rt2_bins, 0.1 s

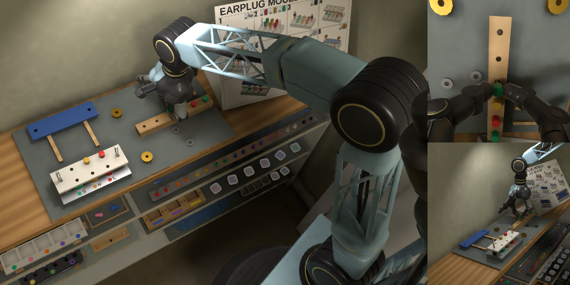R 647 -14 75, 6 -2 -100, 96 -29 6, 10, tips 0 -19 175, 30 115 165, 0 14 177, -30 116 164. Camera 187 508 1108, 25 -44 -86, -74 -66 12

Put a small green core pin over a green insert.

0 129 131 134 128 128 128 255 128 130 127 128 126 129 128 127 127 128 128 128
